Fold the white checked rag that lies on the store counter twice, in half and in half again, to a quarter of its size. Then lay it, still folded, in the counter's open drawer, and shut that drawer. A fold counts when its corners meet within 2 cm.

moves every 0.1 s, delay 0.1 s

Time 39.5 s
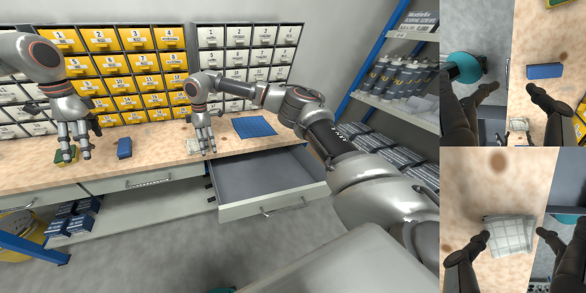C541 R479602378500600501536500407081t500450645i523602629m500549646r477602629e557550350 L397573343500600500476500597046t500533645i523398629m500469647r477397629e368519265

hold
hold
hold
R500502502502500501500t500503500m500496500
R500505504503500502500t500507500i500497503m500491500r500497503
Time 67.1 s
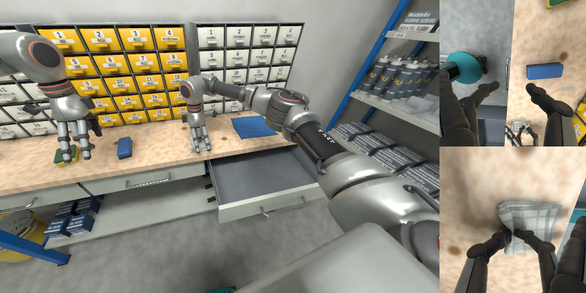C541 R473607387499600500535500406002t500489646i523603629m500509646r477599632e547552350 L397573344500600500476500597046t500533645i523398629m500469647r477397629e368518266

R500504500t500508496i500499501m500493497r500503498
Rt500512494i500495504m500487494r500499501
Rt500514494i500492506m500484493r500496504
Rr500493506
Ri500494505r500494505
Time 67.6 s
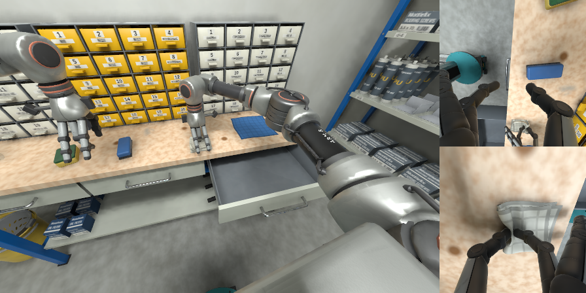C541 R473607387499600500535500406001t500489646i523598633m500508646r477598633e547552350 L397573344500600500476500597046t500533645i523398629m500469647r477397629e368518266

R500503500i500493504r500493505
Ri500493504
R500494498i500493504
R502483494i500493504
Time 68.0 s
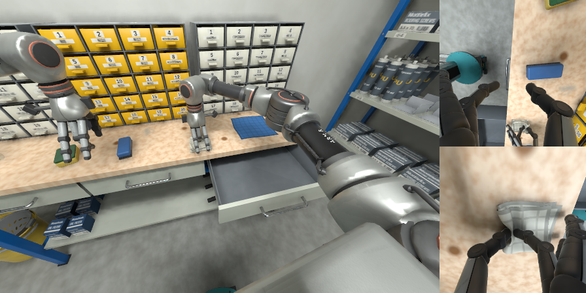C541 R473607386500600500535500406001t500489646i523588639m500508646r477587641e547551350 L397573344500600500476500597046t500533645i523398629m500469647r477397629e368518266

R502474491i500493504m500485493
R503471490i500493504
R501471488i500494503
R498474484500503499500
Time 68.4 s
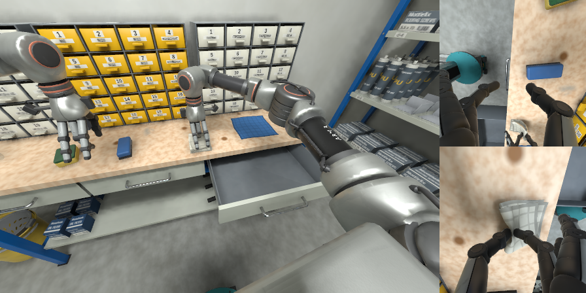C541 R474597383499600500535500406000t500490646i523582643m500508646r477586642e549547350 L397573344500600500476500597046t500533645i523398629m500469647r477397629e368518265

R494479481500505499500
R490485481499504499500
R486490483499503500500
R482494484500503500500
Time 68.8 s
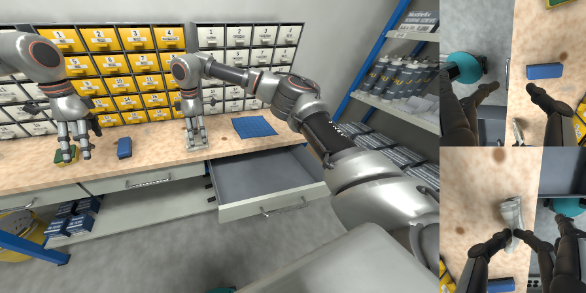C541 R471587375500600500530500405000t500490646i523578645m500508646r477585642e549542349 L397573344500600500476500597046t500533645i523398629m500469647r477397629e368518265

R480497485500503500500
R479498485499503500500
R484499489
R493499495500501500500
